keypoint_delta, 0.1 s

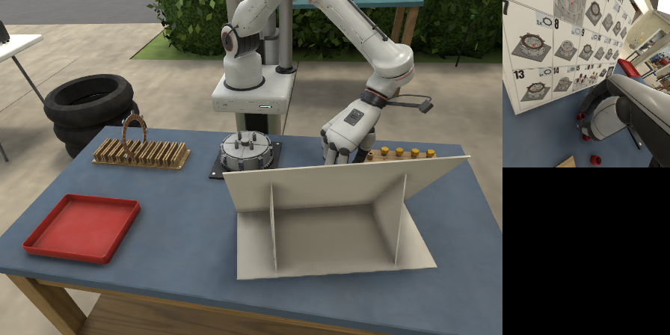R 214 602 674, 0 100 0, -83 0 -55, 22, tips 21 45 176, 34 88 178, 9 88 178, -14 58 89, -30 55 80. Base. Camera 636, -4 64 77, 100 7 0

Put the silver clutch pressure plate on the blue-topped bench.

R500475500505500502497500497t500500500i500499500m500500500r500500503l500500503 B500500500
